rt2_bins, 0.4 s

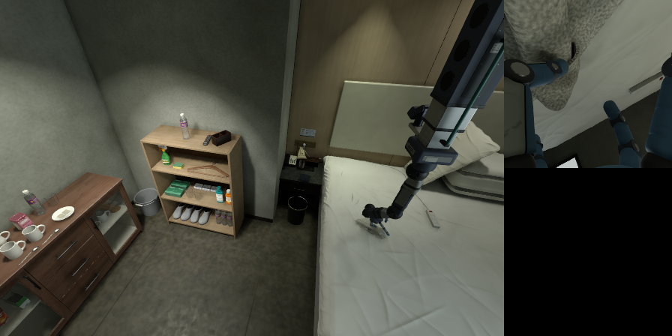R 201 -72 63, 17 -59 -79, 22 -76 62, 66, tips 0 -41 147, 112 0 131, 0 41 147, -114 0 129. Base. Camera -1165 757 1529, 79 13 -60, 16 -99 0

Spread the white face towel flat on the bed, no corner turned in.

0 131 134 118 125 126 123 186 128 138 126 127 128 129 128 117 125 130 128 130 128 128 128
